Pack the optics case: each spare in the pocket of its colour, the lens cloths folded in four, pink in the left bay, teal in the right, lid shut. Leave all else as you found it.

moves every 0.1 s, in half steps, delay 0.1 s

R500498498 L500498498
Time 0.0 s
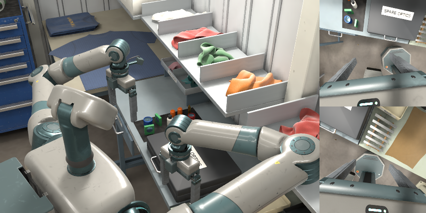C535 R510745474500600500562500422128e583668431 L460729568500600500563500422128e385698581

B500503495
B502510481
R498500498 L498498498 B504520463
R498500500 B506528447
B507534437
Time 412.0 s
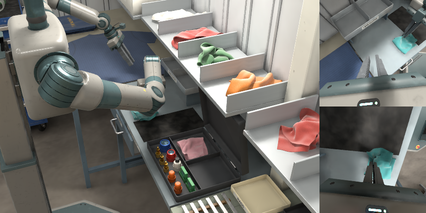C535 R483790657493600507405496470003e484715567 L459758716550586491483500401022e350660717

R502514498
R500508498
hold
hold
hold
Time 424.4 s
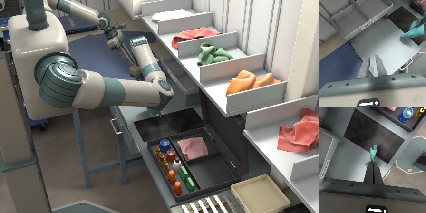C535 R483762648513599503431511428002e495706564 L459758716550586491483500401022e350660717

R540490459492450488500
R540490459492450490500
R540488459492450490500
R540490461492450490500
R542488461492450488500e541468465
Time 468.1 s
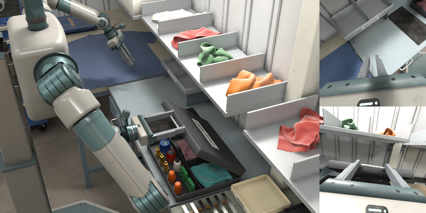C535 R514733557594499534534501406099e486730457 L459758716550586491483500401022e351660717

R475528491
R468538488
R464546487
R462550487e473516493
R462554487e474516495
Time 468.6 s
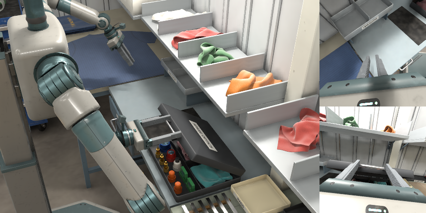C535 R509739555594499534534501406099e481733456 L459758716550586491483500401022e351660717

R464556487e476514496
R466558488
R469558490
R471560491
R473560491497500504500
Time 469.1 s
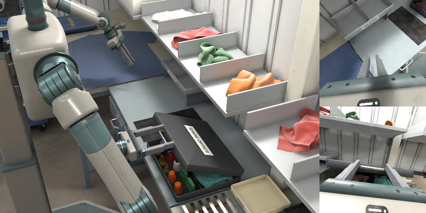C535 R502750553594499535535501406099e476736455 L459758716550586491483500401022e351660717

R475562491e481514503
R479560492497500506500
R481558494
R485556495
R487552496497500504500
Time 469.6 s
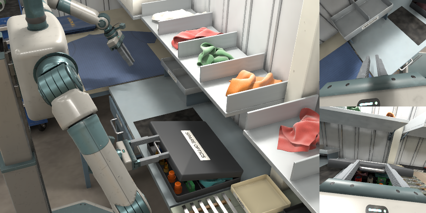C535 R498761551594502535535501406099e471739455 L459758716550586491483500401022e351660717

R490548498
R492544499497500504500e495508507
R494540499
R494536499497500504506
R496532499
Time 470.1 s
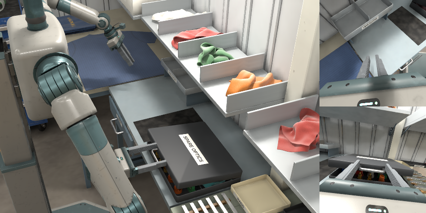C535 R496770550594504535535502406098e469741456 L459758716550586491483500401022e351660717

R498526500
R500518500498500502506
R500508502500500500506
R502502500500500500506
R504500501500500500506
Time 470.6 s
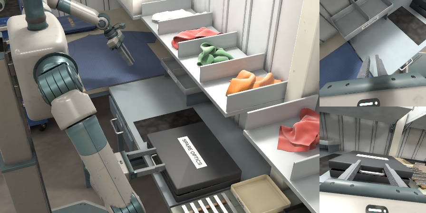C535 R495774550594506535535501406089e468742456 L459758716550586491483500401022e351660717

R504498499500500498506
R504498499500500498506
hold
R500500498500500500496
R498498498
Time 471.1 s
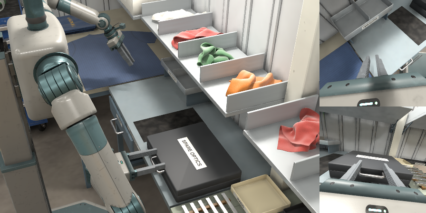C535 R495774551594505535535500406078e468742456 L459758716550586491483500401022e351660717

R496498497500500500496
R498498498
R498500498500500500496
hold
R498500498500500500496
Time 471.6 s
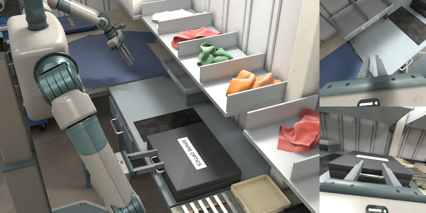C535 R495774550594505535535500406070e468742456 L459758716550586491483500401022e351660717

hold
R498498498500500500496
hold
R500498498502500500496
hold
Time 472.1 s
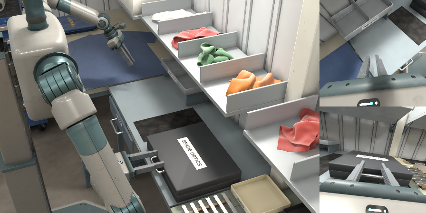C535 R495774550594506535535500406058e468742456 L459758716550586491483500401022e351660717

R500498498500500500496
hold
R498498498500500500496
hold
R498500498500500500496
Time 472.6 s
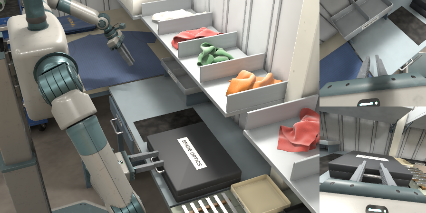C535 R495774550594506535535500406050e468741456 L459758716550586491483500401022e351660717

R496498497500500500540
R493496495500500500540
R487490494500500502540
R481484491499500504518
R476478487499500506500e500494490
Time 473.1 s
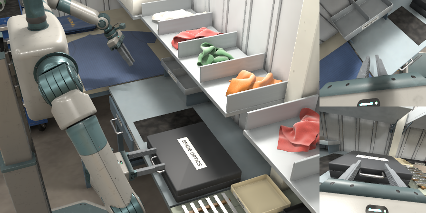C535 R494774550594506535535500406100e468741455 L459758716550586491483500401022e351660717

R473474483499500508500
R473468481496500509500
R478460476496500513500e486486463
R481454472493500515500e478484453
R485448469495500517500
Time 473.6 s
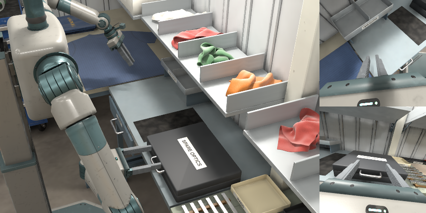C535 R490768547593513534535501406100e466739450 L459758716550586491483500401022e351660717

R488446467493500517500
R490444468494500519500
R491446470492500519500
R491454474495500515500
R492464478496500511500
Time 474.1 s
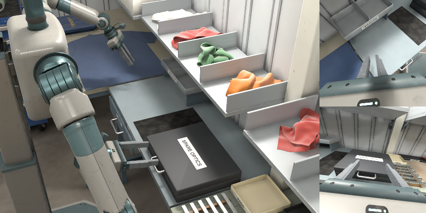C535 R487758541590527534535501406100e465735443 L459758716550586491483500401022e351660717

hold
hold
hold
R498498498500500500500
hold
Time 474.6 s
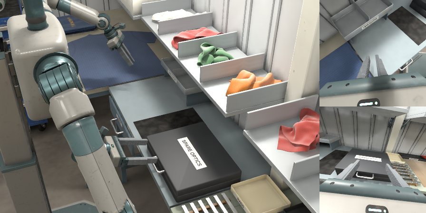C535 R487755539589531533535501406100e465734442 L459758716550586491483500401022e351660717

hold
hold
hold
hold
hold
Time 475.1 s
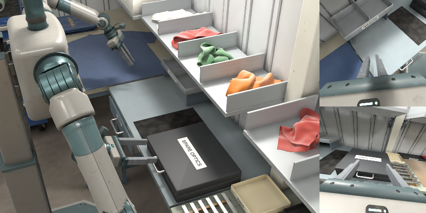C535 R487755539589531533535501406100e465734442 L459758716550586491483500401022e351660717

hold
hold
hold
hold
hold
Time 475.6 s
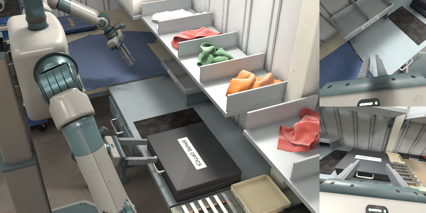C535 R487755539589531533535501406100e465734442 L459758716550586491483500401022e351660717

done
